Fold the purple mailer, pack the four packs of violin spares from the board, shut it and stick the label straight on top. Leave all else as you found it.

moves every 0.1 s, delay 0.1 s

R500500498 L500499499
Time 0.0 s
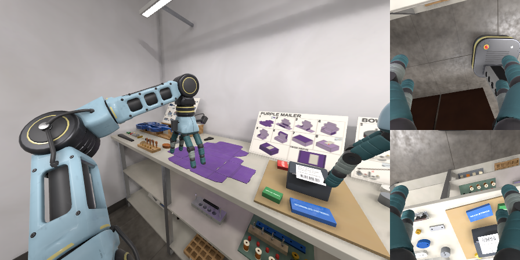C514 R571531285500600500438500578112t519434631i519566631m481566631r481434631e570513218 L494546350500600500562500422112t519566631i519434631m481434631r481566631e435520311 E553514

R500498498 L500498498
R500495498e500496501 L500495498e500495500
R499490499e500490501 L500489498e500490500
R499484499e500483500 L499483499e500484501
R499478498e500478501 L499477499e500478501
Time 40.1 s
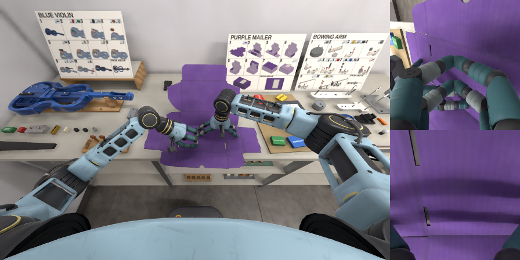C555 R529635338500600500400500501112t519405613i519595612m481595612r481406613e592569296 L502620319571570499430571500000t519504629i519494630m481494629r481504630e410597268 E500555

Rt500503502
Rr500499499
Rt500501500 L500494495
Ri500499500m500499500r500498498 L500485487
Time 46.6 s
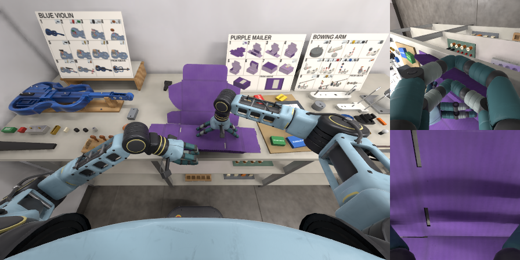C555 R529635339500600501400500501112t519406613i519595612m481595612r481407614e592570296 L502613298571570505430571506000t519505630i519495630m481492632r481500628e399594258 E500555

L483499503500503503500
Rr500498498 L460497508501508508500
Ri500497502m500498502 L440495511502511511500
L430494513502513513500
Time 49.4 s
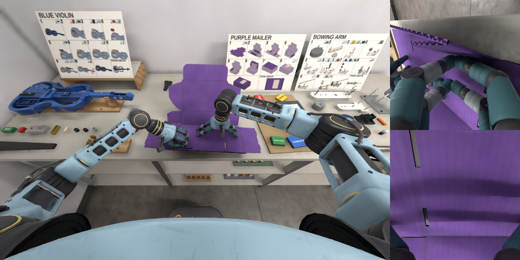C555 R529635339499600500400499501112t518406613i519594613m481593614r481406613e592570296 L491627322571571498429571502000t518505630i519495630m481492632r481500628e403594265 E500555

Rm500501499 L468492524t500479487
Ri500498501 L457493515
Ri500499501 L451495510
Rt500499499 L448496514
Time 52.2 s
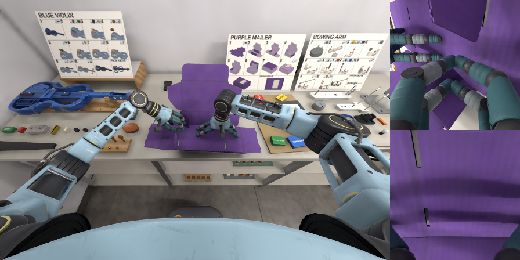C555 R529635339500600501400500500112t518405612i519595612m481595612r481406613e592570296 L487623342571570498430571502000t519505630i519495630m481492632r481500628e410591276 E500555

Ri500497502 L517510514
L509507509
L496499498
L483491488
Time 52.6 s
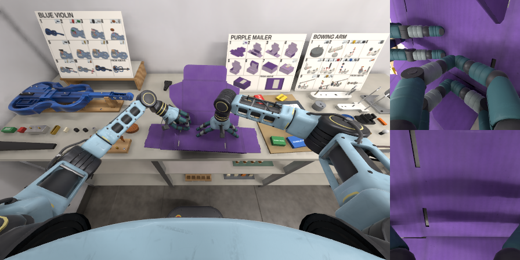C555 R529635338499600500400499500112t518405612i519594613m481594613r481405612e592570296 L492627346571570498430571502000t519505630i519495630m481492632r481500627e417591280 E500555

Rt501502502i500499501 L472487485
Rt501503502r500501501 L466488490
L462492500
L459495508
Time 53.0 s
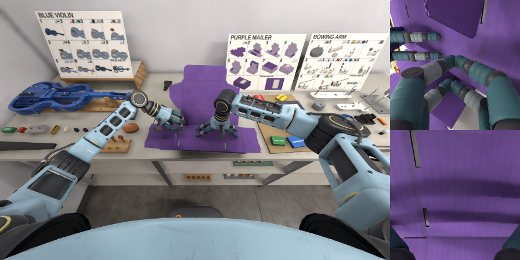C555 R529635338500600500400500500112t519406613i519595612m481595612r481405612e592570296 L483623342571570499430571502000t519505630i519495630m481492632r481500628e410591276 E500555

R501508494500499500500m500499501 L463487499500500506500t500483490i500528481m500531479r500479486
R501508488m500499501r500502501 L472474480500499515500t500492496i500514492m500518491r500492496
R501508482500498500500t500501500 L480462461500497522500t500513501i500488500m500492499r500516503
R500509477 L485456451500496526500i500485501m500489500r500519504
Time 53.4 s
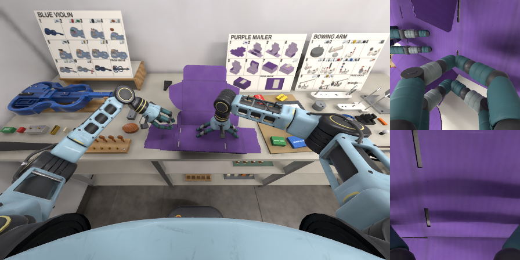C555 R529635337501600500400501500112t519407614i519595612m481596611r481406613e592569295 L472618340565576499424565502000t519506630i519495631m481492632r481501628e404587273 E500555

R500509475500498501500t500499499m500498502 L495460450500497528500t500515501i500484501m500487499r500519503
R501509476500498502500i500496504m500497503r500499499 L508468454500498531500t500513501i500486501m500487500r500515502
R501509477500498502500t501498498 L524479459499499534500t500510500i500489500m500489500r500512500
R502509477500498501500t501498498i500495504m500496503r500498498 L536487464499499536500t500510500i500491500m500491500r500510500e542480551
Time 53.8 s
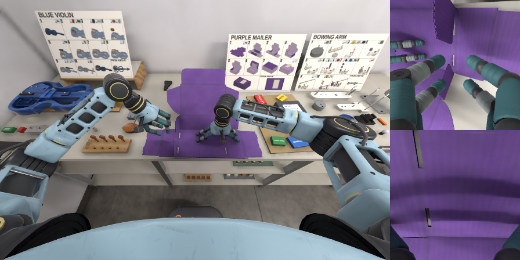C555 R529635331501600500400501497112t518407614i519596611m481596611r481407614e595570294 L471606325538593501407538498028t519523631i519479631m481479631r481521631e397579273 E500555

R502508476500498501500m500496504 L537502470500500533500t500510500i500489500m500489500r500511500e543476549
R502508476m500496504 L530518478501500526500t500519500i500479500m500480500r500520500e534476537
R502509480i500495504m500496503 L518523486501500516500t500527500i500470500m500470500r500529500e521484521
R501509486500499500500t501499499 L508517492t500527500i500470500m500470500r500530500
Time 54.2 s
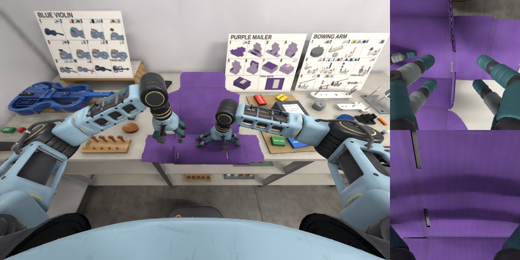C555 R529635324500600501400500495112t518406613i519594613m481595612r481405613e597570292 L480608316504600500400504498060t519539632i519463632m481463632r481537632e409573287 E500555

Ri500496503 Li500478499m500477499r500522499
Lt500510499m500488499
hold
hold
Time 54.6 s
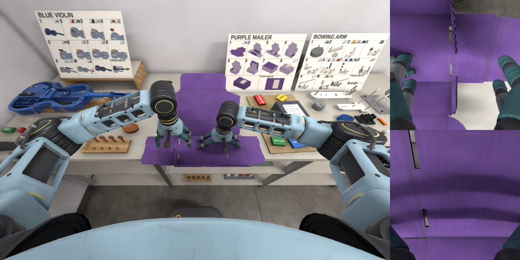C555 R529635323499600501400499495112t518404612i519593614m481593614r481405612e599570291 L482611314500600500400500497109t519562631i519437631m481437631r481562631e411571289 E500555

Ri500498502m500499501 Lt500501500
Rt502501501r500501501 Lr500501500
Ri500498501 L501499499
Rm500499501r500502501
Rt501502502 L501499498
Rr500502502
Rt501503502i500498501r500502501
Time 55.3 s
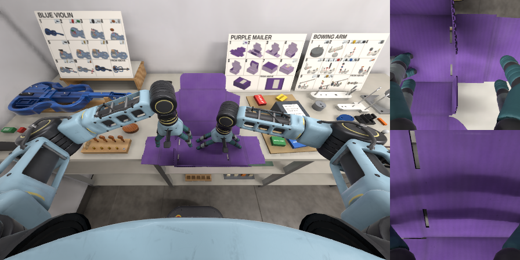C555 R529635323499600501400499495112t519404611i519594613m481594613r481405612e599570291 L482611314500600500400500497111t518564631i519436631m481436631r481564631e411571289 E500555

Ri500499501
Rt501503502
Rt500502501r500501501 L500504500
L500517500
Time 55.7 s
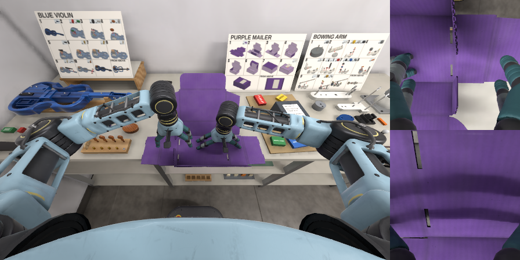C555 R529635323500600501400500495112t519407614i519595612m481595612r481406613e598570291 L482611314500600500400500497111t518564631i519436631m481436631r481564631e411571290 E500555

Rt500501500 L501532501
Rt501500500m500497503r500501500 L501542501
R499505496i500496503 L501542501
R499494496t500500499m500496503 L500534500
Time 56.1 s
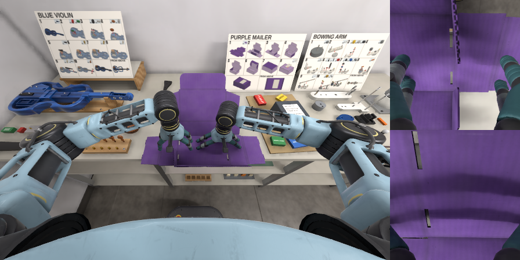C555 R529635323501600500400501495112t519406613i519595612m481596611r481406613e598570291 L482621315500600500400500497111t518564631i519436631m481436631r481564631e411574288 E500555

R502481495500499502500t500501501i500497503r500502501 L500525499
R508466492501500505500t500505504i500493506m500492507r500507506 L500517499
R516453489502500509500t500510507i500485511m500485511r500515510 L500514498
R522447486503501512500t500516511i500476515m500476514r500524514e539476474 L500512498
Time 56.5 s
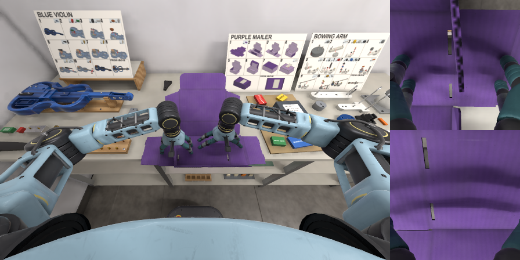C555 R530630321499600500400499495112t519408615i519592615m481591616r481411617e601569290 L482629314500600500400500498111t518564631i519436631m481436631r481564631e411578286 E500555

R526444484503501514500t500504502i500498500m500498501r500502501 L500511499
R527443484502501515500t500499499i500503497m500503497r500496496 L500511499
R524448485502501514500t500499498i500505496m500505496r500494495
R517465490t500499499i500503498m500503497r500496497 Lr500498501
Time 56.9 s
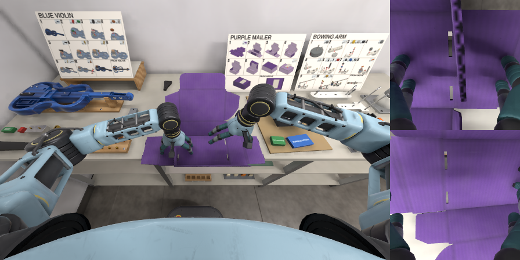C555 R538610317482598504402482495112t519417621i519582622m481581622r481420623e614561281 L482630315500600501400501498112t518565630i519436631m481436631r481566631e411579287 E500555

R509482495500500505500 Li500499500m500499500
Ri500501499r500498499 Lt500498501r500497501
R500498500
Lr500496501
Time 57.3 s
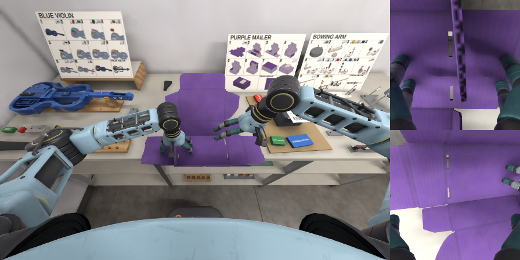C555 R541603315476597505403476495112t519417621i519583621m481583621r481417621e620557274 L482630316501600501400501498112t518565630i519436631m481436631r481566631e411579287 E500555

Lt500497501
hold
R499500501 Li500499500
Lt500497502r500496502
R499500502
R499500501
Lr500495502
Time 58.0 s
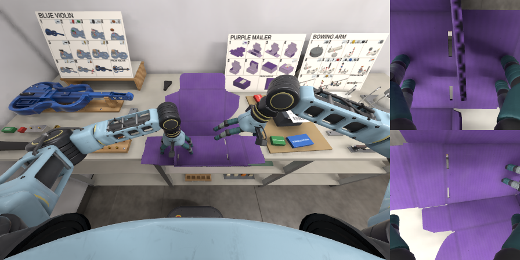C555 R541603316476597504403476495112t519417621i519583621m481583620r481417621e620557275 L482630316500600500400500497112t518565631i519436631m481436631r481565631e411578287 E500555

Lm500499499
Lt500496501
hold
Rt500501501i500499501m500499501r500501501
Rt500506504i500494504m500494504r500505504
Rt500512508i500488508m500488508r500512508 Lr500495502
Rt500515509i500485509m500485509r500515509 Lm500500501
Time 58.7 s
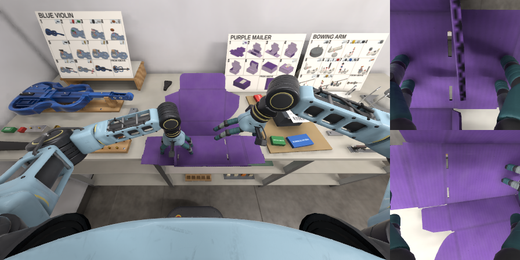C555 R541603316476597504403476495112t519420623i519580623m481580622r481420623e620557275 L482630316500600500400500498112t519564631i519436631m481435630r481565631e411578287 E500555

Ri500488507m500488507r500513507
Li500500501r500494502
Rm500496502
hold
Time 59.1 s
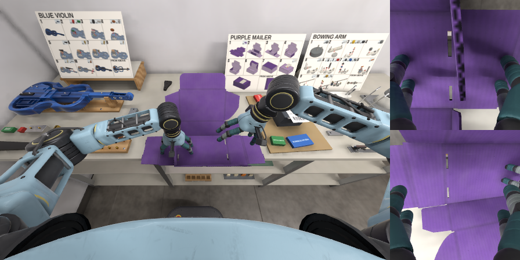C555 R541603316476597504403476495112t519433631i519567630m481567630r481433631e620557275 L482630316500600500400500498112t519564631i519435631m481435631r481565631e411578287 E500555

R500501501t500503501i500497501m500496501r500503501 Lm500501500
R508500507499500504500t500513500i500487500m500487500r500513500
R518499516498500511500m500487500
R528498524496500516500t500511500i500489500m500488500r500511500
R533500528496500519500t500511500i500489500m500489500r500511500 Lt501496502
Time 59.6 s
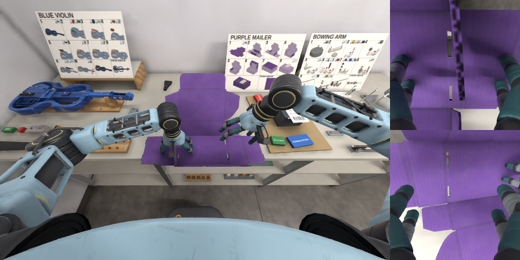C555 R543603317472596503404472496098t519444631i519558632m481557631r481443632e621557273 L482630316500600500400500498112t519564631i519435631m481435631r481564631e411578287 E500555

R535505531497500521500t500512500i500488500m500488500r500511500 Li500501500m500501501
R535514533498500522500t500511500i500489500m500488500r500511500
R537522534499500523500t500511500i500489500m500489500r500511500
R537528535500500523500t500512500i500489500m500488500r500511500
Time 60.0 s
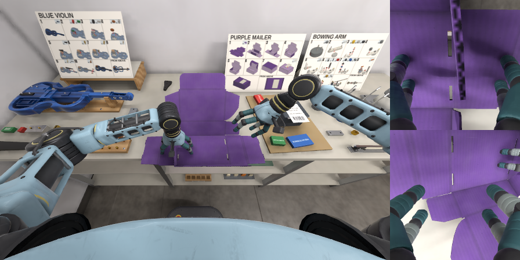C555 R553604327451587498413451497072t519457631i519545631m481544631r481455631e624558266 L482630316500600500400500498112t519564631i519436631m481436631r481564631e411578287 E500555

R532531536501501519500t500511500i500489500m500488500r500511500 Lt500495501r500494501
R523532537501501514500t500505500i500496500m500495500r500505500 Li500501500
R512533538501501508500t500505500i500495500m500495500r500505500
R503532538t500505500i500495500m500495500r500505500e476518533 Lm500502500
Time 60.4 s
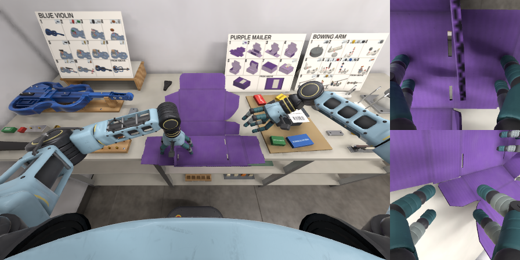C555 R562612337433574497426433498051t519468631i519535631m481533631r481465631e622563268 L482630316500600500400500498112t519565631i519436631m481435631r481564631e411578287 E500555

R486533536500507501500t500506500r500505500e478514527 Lr500494502
R468533532500516500500t500506500i500495500m500495500r500506500
R463527517500519499500t500506500i500494500m500494500r500506500 Lm500502501r500493503
R471518498501515499500t500506500i500494500m500494500r500506500
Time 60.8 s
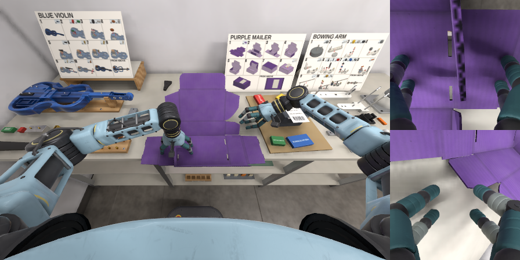C555 R561624351429570501430429502039t519475631i519530632m481528631r481471632e615569277 L482630315500600500400500498112t519565631i519436631m481435630r481564630e411578287 E500555

R483509480501507499500t500506500i500494500m500494500r500506500
R493503469500500500500t500506500i500499500m500494500r500504501
R493496466500494500500t500505500m500494500r500503501 Li500502501m500503501
R489488466499489500500t500505500m500494500r500503501 Lt500494502
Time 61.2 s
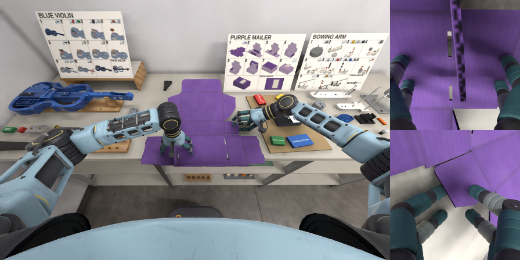C555 R554628348430571511430429510025t519483631i519524631m481521631r481482630e618569273 L482630316500600501400500498112t519564631i519435630m481435631r481564631e411578287 E500555

R482483469500487500500t500505500m500494500r500504500
R477483470499487500500t499500500m500495500r500505500 Lm500503502
R474486471500490500500t500499500m500495500r500505500 Li500502502
R472490471499493500500m500495500r500505500
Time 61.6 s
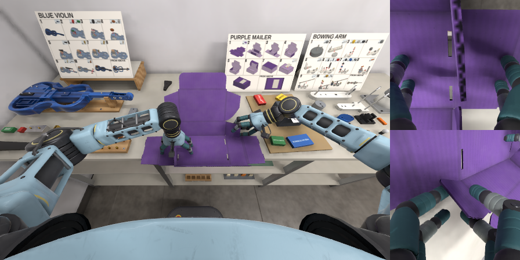C555 R551624339429571504429429503022t519488631i519525631m481515631r481485631e621567269 L482630316500600500400500498112t519564631i519436631m481436631r481565631e411578287 E500555

R469495474m500496500r500505500 Lt500494503
R466499478m500496501r500505500
R464505488m500498502r500505500 Lm500503501
R463509499t500503499i500494499m500504502r500505498e488509517
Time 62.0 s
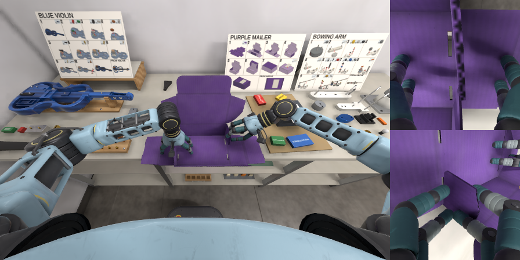C555 R541621329430571499429430498025t519486631i519527632m481502628r481490632e622567268 L482630316500600500400500498112t519565631i519436632m481436632r481564631e411578287 E500555

R465514509t500512495i500477493m500496498r500521489e483512523 Lt500494502i500501500
R468518515t500520490i500460485m500489491r500535479 Lt500495502i500504502m500504502r500492503
R480513515t500518490i500467485m500482487r500534478 Lt500493503i500510503m500509503r500488504
R491508509t500493504i500508503m500507504r500503499 Lt500493502i500510503r500489503
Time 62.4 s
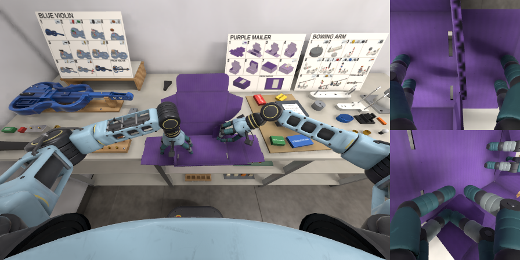C555 R532623329429571498429429498009t519493629i519518630m481499627r481489632e617570274 L482630316500600500400500497112t519565631i519436632m481437632r481564631e411578287 E500555

R506497497t500495505i500504505m500506505r500506499 Li500511503m500511503r500488503
R521488486 Lt499490502i500514503m500514503r500485503
R536484487t500501502i500500502 Lt499491502i500512503m500512503r500486503
R546487495t500503500i500496500r500504499 Lt499492502i500511502m500511502r500488503
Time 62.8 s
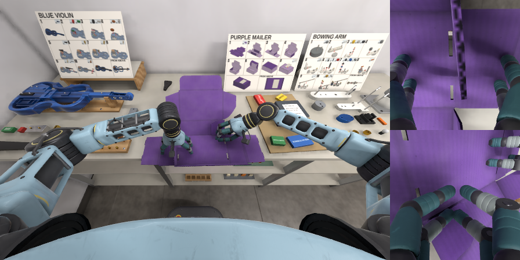C555 R531625330429571498429429498004t519493631i519514631m481505631r481492632e617570273 L482630316501600501400501497111t519565631i519437632m481437632r481564631e411578287 E500555

R550494496i500495500 Lt500494502i500508502m500508502r500491503
R551499488 Lt500495501i500506501m500505501r500494502
R549503470i500496500 Lt500496501i500504501m500504501r500495502
R546505454i500495500 Lt500497501i500503501m500502501r500496502
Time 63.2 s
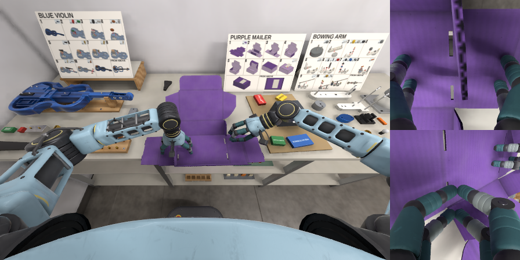C555 R544621328429571498429429498000t519495631i519510631m481507632r481493632e623565265 L482630316501600501400501497111t519564631i519438632m481438632r481564631e411578287 E500555

R540505442i500494500 Li500502501m500502501r500497501
R531504434t500509496i500486493m500484492r500516492 Lt500498501i500501500m500501500r500497501
R521502429t500518490i500474484m500472483r500529482 Lr500497501
R513501426t500523486i500468477m500466476r500535475 Lr500498501
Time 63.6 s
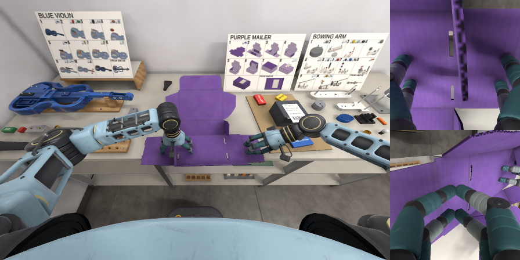C555 R560623311429571499429429498000t519495631i519507632m481506632r481494632e630555249 L482630316501600501400501497112t519565630i519437631m481437632r481564631e411579287 E500555

R499505434t500522486i500468477m500466475r500535474 Li500500501m500500501
R482511449t500522486
R473514474i500468476
R473513498
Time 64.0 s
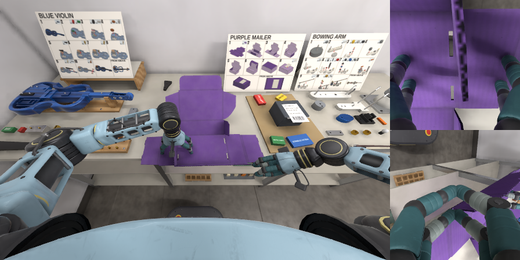C555 R563625290430571499429430498000t519497630i519506631m481504631r481495631e631542236 L482630316501600501400501497112t519565630i519437631m481437631r481565631e411579287 E500555

R481508518 Lt499498501
R489501530
R491495535
R488490536
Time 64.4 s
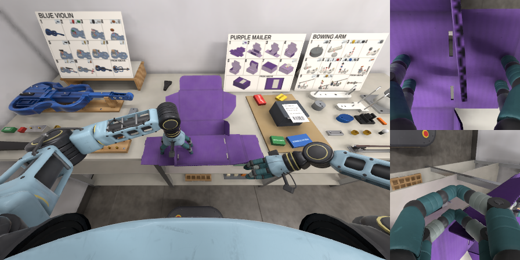C555 R556628291429571498429429498000t519497630i519506631m481504631r481495631e631548240 L482630316501600501400501497112t519565631i519437631m481437632r481565631e411579287 E500555

R482489535 Lt500498501
R477489533
R474492532
R472494532e492520530
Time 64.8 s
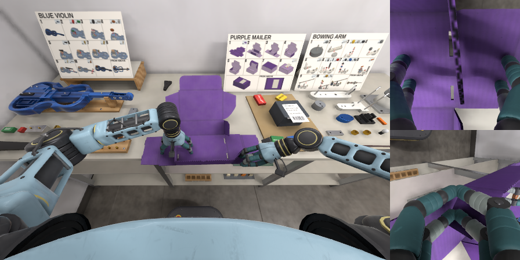C555 R551625302429571497429429498000t519497630i519506631m481504631r481495632e630555248 L482630316501600501400501497112t519565631i519437631m481437632r481565631e411579287 E500555

R468497527e490521530 Li500501500m500501500
R465499521e489518529
R464503508
R465506495
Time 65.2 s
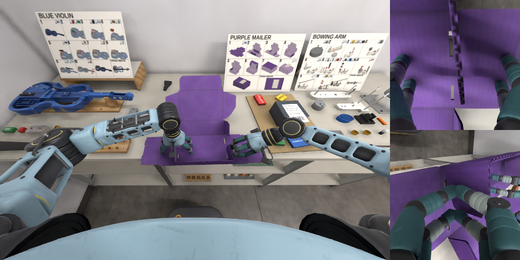C555 R542623311429571497429429498000t519497630i519506631m481504631r481495632e627562257 L482630316501600501400501497112t519565631i519437631m481437632r481565631e411579287 E500555

R470509485
R476509480
R484508482i500468477
Li500500501
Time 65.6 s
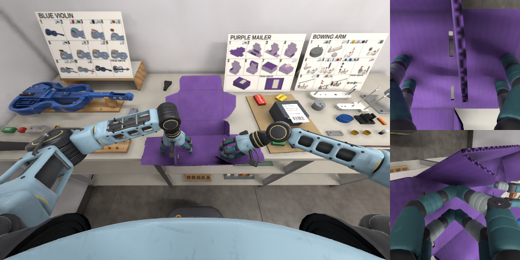C555 R531626308429571498429429498000t519497630i519506631m481504631r481495632e625566261 L482630316501600501400501497112t519566631i519437631m481437631r481565631e411579287 E500555

R503499502 Lm500500501
R515493515 Lr500498501
R526490519 Lm500501500
R533491516 Li500502500r500497501
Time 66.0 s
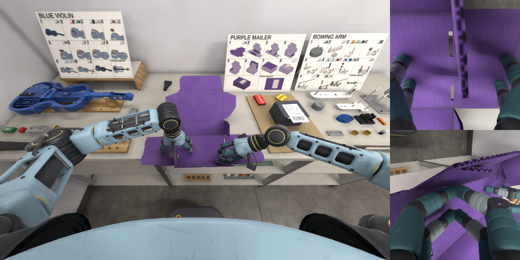C555 R531626307429571498429429498000t519497630i519506631m481504631r481495632e625566260 L482630316501600501400501497112t519565631i519436631m481437632r481565631e411579287 E500555

R538494505 Lt500497501i500503500m500503500r500496501
R541495496 Lm500502501
R536484497500500492500t500517489i500473481m500472480r500529479 Li500502501r500497501
R526467506500500482500t500508496i500484492m500485491r500517491 Li500501501m500501501
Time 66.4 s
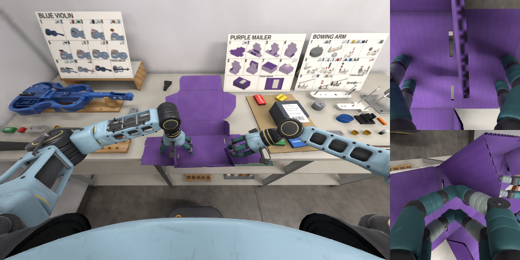C555 R543624311429571498429429498000t519497630i519506631m481504631r481495632e627561256 L482630316500600501400500497112t519565631i519437631m481437631r481565631e411579287 E500555

R514455517500499473500t500487500i500508499m500510499r500491498 Lt500498501r500498501
R506453524500500467500t500488501i500511500m500514500r500487500
R494463529501500465500t500486501i500513500m500514500r500486500e478507557
R482476533501501464500t500489501i500511501m500511501r500489501
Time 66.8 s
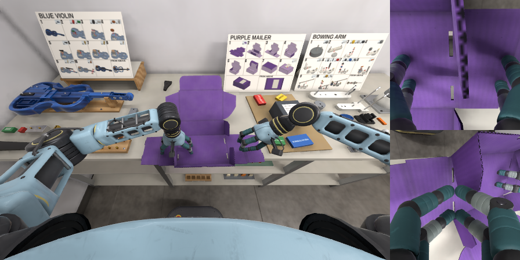C555 R550612314448585497415448497005t519489630i519510630m481510630r481490630e628558258 L482630316501600501400501497112t519565631i519437631m481437631r481565631e411579287 E500555

R471488537501501464500t500488500i500512500m500512500r500488500
R464494538501501464500t500488500i500513500m500513500r500487500 Lr500498501
R469497530502501471500t500491500i500510500m500510500r500490500 Lm500501500
R480498518502501481500 Lm500501500
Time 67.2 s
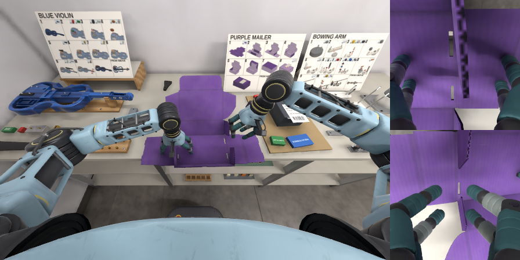C555 R544607324484599498401484497034t519474631i519524631m481524631r481475631e614561281 L482630316501600501400501497112t519566631i519437631m481437631r481565631e411579287 E500555

Lm500501500
Lm500500501
hold
hold
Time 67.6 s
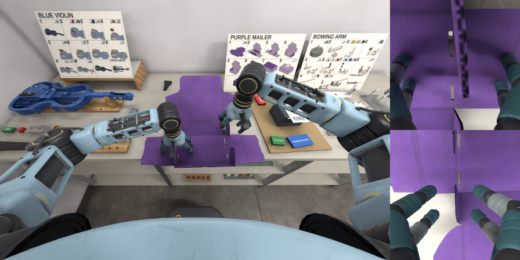C555 R540606329500600500400500497044t519470631i519530631m481530631r481470631e605561290 L482630315500600500400500497112t519565631i519436631m481437631r481565631e411579287 E500555

hold
R498512504500498500500t500502500i500498500m500498500r500503500
R497526508i500496499m500496499r500505499 Lm500501500
R498539507500498500500t500507499i500490498m500490498r500511498
